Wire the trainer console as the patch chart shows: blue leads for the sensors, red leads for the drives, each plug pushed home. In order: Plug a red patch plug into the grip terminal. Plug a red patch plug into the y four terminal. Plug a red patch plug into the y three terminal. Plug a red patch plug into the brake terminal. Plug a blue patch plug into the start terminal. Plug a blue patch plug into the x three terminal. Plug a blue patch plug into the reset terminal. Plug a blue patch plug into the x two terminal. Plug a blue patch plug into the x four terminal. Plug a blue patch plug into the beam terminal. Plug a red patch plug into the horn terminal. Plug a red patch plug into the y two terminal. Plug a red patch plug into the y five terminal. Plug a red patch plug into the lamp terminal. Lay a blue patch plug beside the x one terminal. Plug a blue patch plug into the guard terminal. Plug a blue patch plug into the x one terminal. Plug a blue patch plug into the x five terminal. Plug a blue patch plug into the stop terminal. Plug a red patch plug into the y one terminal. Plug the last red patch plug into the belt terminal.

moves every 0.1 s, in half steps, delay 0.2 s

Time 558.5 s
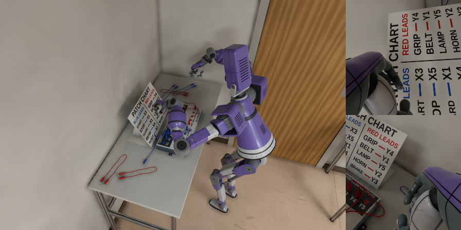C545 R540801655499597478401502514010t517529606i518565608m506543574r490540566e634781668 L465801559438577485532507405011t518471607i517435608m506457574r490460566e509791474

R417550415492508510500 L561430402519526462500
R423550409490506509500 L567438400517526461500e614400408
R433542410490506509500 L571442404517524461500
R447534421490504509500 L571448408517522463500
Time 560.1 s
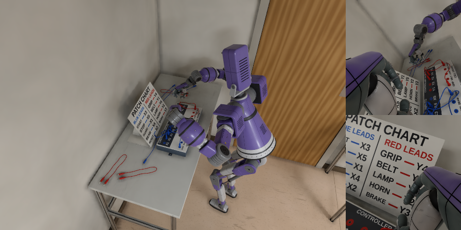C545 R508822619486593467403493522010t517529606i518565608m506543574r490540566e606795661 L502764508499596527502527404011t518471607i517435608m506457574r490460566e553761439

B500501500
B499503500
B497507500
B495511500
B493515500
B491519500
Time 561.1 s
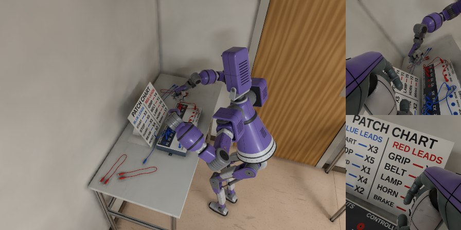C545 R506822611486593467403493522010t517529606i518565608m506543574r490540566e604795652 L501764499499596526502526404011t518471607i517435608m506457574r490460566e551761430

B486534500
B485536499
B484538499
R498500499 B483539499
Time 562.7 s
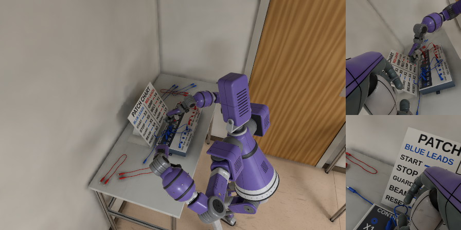C545 R491822547485593467403493523010t517529606i518565608m506543574r490540566e590795588 L485764435499596527501527404011t518471607i517435608m506457574r490460566e536761366

B489524500
B491521500
B493518500
B494514500
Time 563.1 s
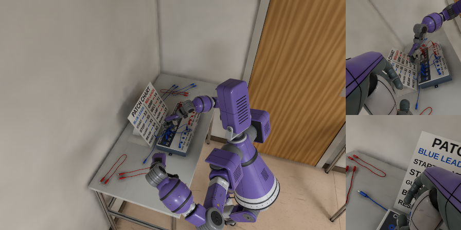C545 R489822535485593467403493523010t517529606i518565608m506543574r490540566e587795576 L482764423499596527501527404011t518471607i517435608m506457574r490460566e533761354

B496509500
B497505500
hold
hold
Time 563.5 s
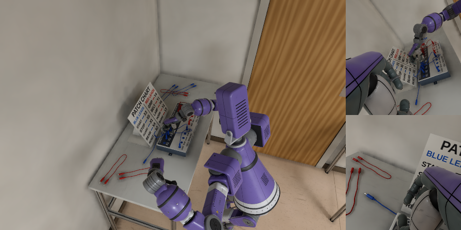C545 R487822528485593467403493523010t517529606i518565608m506543574r490540566e586795569 L481764417499596527501527404011t518471607i517435608m506457574r490460566e531761348

hold
R477506492498502499500
R451514481498504499500
R419526466494506498500
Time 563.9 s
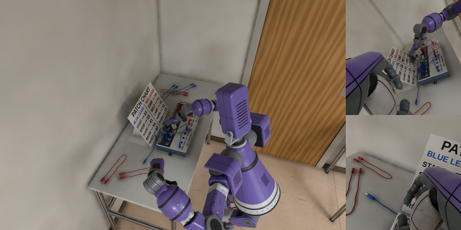C545 R487822528485593467403493523010t517529606i518565608m506543574r490540566e586795569 L481764417499596527501527404011t518471607i517435608m506457574r490460566e531761347

R396536457492510497500
R390550456490514499500
R398560465489516501500
R410582474489516501500e435528431
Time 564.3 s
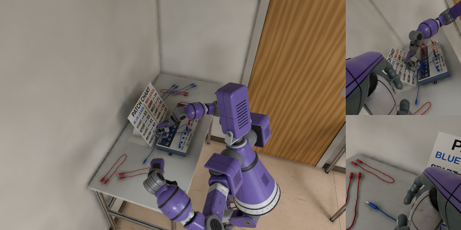C545 R473827522486592464404496528010t517529606i518565608m506543574r490540566e572798561 L481764417499596526501526404011t518471607i517435608m506457574r490460566e531761347

R427594479490514499500
R454598487492510499500
R480584495496508501500
R496564501
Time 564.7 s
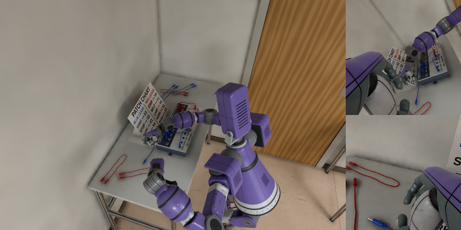C545 R454842516483589458407500537010t517529606i518565608m506543574r490540566e558803547 L481764417499596526501526404011t518471607i517435608m506457574r490460566e531761347

R502542501
R503520499
hold
hold
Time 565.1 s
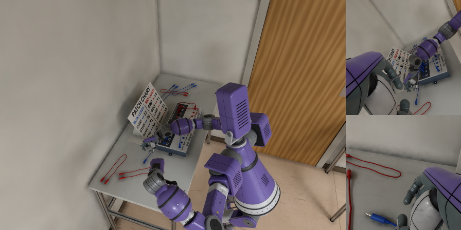C545 R451855515482588457408501540010t517529606i518565608m506543574r490540566e556809542 L481764417499596527501527404011t518471607i517435608m506457574r490460566e531761347

hold
R492500485
R486504468502502501500
R482514454502504501500
R483526452502506501500
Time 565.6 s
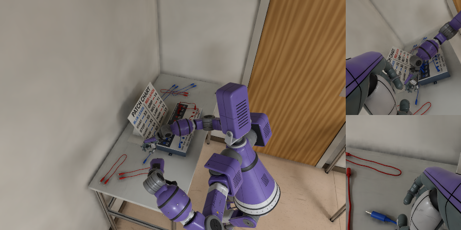C545 R451856514482588457408500540010t517529606i518565608m506543574r490540566e556810541 L481764417499596527501527404011t518471607i517435608m506457574r490460566e531761347

R489538465
R495548484503504499500e492512474
R499542497e497508484
R499528497e498506489
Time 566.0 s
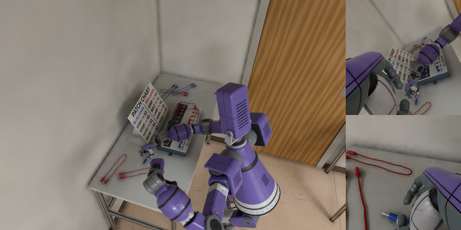C545 R448861505480589458410500543010t517529606i518565608m506543574r490540566e553812534 L481764417499596527501527404011t518471607i517435608m506457574r490460566e531761347

R500520500
R499514502
hold
hold
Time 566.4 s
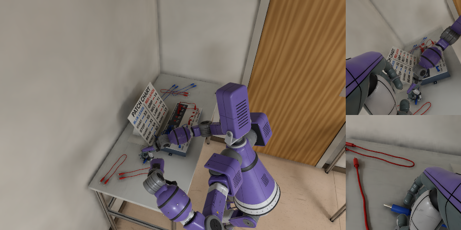C545 R448868505480589460410500544010t517529606i518565608m506543574r490540566e552814531 L481764417499596527501527404011t518471607i517435608m506457574r490460566e531761347

hold
Rt500505501i500495500
hold
Rt500504500i501494499
Ri501494500
